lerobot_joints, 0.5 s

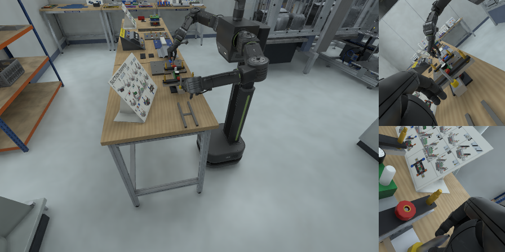R joints 108 72 -122 132 54 -47 53, 444 -217 1033, 1 2 -100, 93 37 1, 7, tips 12 25 105, 14 53 106, 6 38 59, -8 34 53, -18 34 47. L joints 83 77 -93 82 148 -80 -95, 445 355 1070, 0 -34 -94, -1 94 -34, 52, tips 13 -7 105, 20 -71 106, 6 -72 105, -9 -34 55, -18 -33 50. Torso joints 806. Base. Camera 655 1177 1595, -19 -71 -67, -97 24 2
{"right_j1.pos": 107.7, "right_j2.pos": 72.3, "right_j3.pos": -122.1, "right_j4.pos": 132.1, "right_j5.pos": 54.0, "right_j6.pos": -47.2, "right_j7.pos": 52.5, "right_grip.pos": 9, "right_thumb_x.pos": 12.1, "right_thumb_y.pos": 25.1, "right_thumb_z.pos": 104.7, "right_index_x.pos": 14.0, "right_index_y.pos": 52.8, "right_index_z.pos": 106.0, "right_middle_x.pos": 5.7, "right_middle_y.pos": 37.6, "right_middle_z.pos": 58.5, "right_ring_x.pos": -7.9, "right_ring_y.pos": 34.2, "right_ring_z.pos": 53.0, "right_little_x.pos": -17.8, "right_little_y.pos": 34.1, "right_little_z.pos": 47.1, "left_j1.pos": 83.4, "left_j2.pos": 76.9, "left_j3.pos": -93.0, "left_j4.pos": 82.2, "left_j5.pos": 147.6, "left_j6.pos": -80.4, "left_j7.pos": -94.9, "left_grip.pos": 64, "left_thumb_x.pos": 12.6, "left_thumb_y.pos": -7.0, "left_thumb_z.pos": 104.7, "left_index_x.pos": 19.7, "left_index_y.pos": -71.4, "left_index_z.pos": 105.6, "left_middle_x.pos": 5.8, "left_middle_y.pos": -71.7, "left_middle_z.pos": 105.4, "left_ring_x.pos": -8.8, "left_ring_y.pos": -34.2, "left_ring_z.pos": 55.5, "left_little_x.pos": -17.6, "left_little_y.pos": -33.0, "left_little_z.pos": 49.8, "t1.pos": 805.7, "forward.pos": 0.0, "left.pos": 0.0, "turn_left.pos": 0.0}

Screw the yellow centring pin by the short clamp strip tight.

{"right_j1.pos": 107.7, "right_j2.pos": 72.3, "right_j3.pos": -122.0, "right_j4.pos": 132.0, "right_j5.pos": 54.1, "right_j6.pos": -47.2, "right_j7.pos": 52.5, "right_grip.pos": 0, "right_thumb_x.pos": 8.0, "right_thumb_y.pos": 37.0, "right_thumb_z.pos": 103.3, "right_index_x.pos": 19.5, "right_index_y.pos": 40.4, "right_index_z.pos": 103.6, "right_middle_x.pos": 5.7, "right_middle_y.pos": 37.5, "right_middle_z.pos": 58.1, "right_ring_x.pos": -8.0, "right_ring_y.pos": 34.3, "right_ring_z.pos": 53.1, "right_little_x.pos": -17.7, "right_little_y.pos": 34.2, "right_little_z.pos": 46.9, "left_j1.pos": 83.4, "left_j2.pos": 76.9, "left_j3.pos": -93.0, "left_j4.pos": 82.1, "left_j5.pos": 147.6, "left_j6.pos": -80.4, "left_j7.pos": -94.9, "left_grip.pos": 65, "left_thumb_x.pos": 12.7, "left_thumb_y.pos": -6.6, "left_thumb_z.pos": 104.7, "left_index_x.pos": 19.7, "left_index_y.pos": -71.6, "left_index_z.pos": 105.6, "left_middle_x.pos": 5.8, "left_middle_y.pos": -71.8, "left_middle_z.pos": 105.4, "left_ring_x.pos": -8.8, "left_ring_y.pos": -34.2, "left_ring_z.pos": 55.5, "left_little_x.pos": -17.4, "left_little_y.pos": -33.0, "left_little_z.pos": 49.8, "t1.pos": 805.7, "forward.pos": 0.1, "left.pos": 0.1, "turn_left.pos": 0.0}
